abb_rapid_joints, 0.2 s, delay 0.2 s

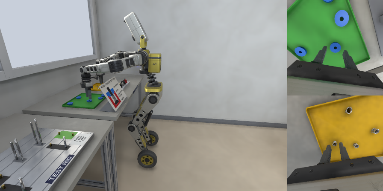R joints 87 17 -100 75 -90 79 -123, 504 -56 39, 0 0 -100, -3 100 0, 26. L joints 83 74 -93 99 -94 81 -110, 415 400 49, 0 0 -100, -70 71 0, 52. Torso joints 386. Base. Camera -151 1414 449, 12 -93 -34, -99 -13 0
T_ROB_R: MoveAbsJ [87.4,16.6,-100.2,75.3,-89.6,78.8,-123.0], vmax, fine, tool0;
T_ROB_R: g_MoveTo 26.3;
T_ROB_L: MoveAbsJ [82.5,74.1,-92.6,98.9,-93.5,80.7,-110.1], vmax, fine, tool0;
T_ROB_L: g_MoveTo 52.3;
Set_torso [386.2];
Set_base [0.0,0.0,0.0];

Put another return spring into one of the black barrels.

T_ROB_R: MoveAbsJ [86.2,16.6,-100.8,75.4,-90.5,77.5,-122.7], vmax, fine, tool0;
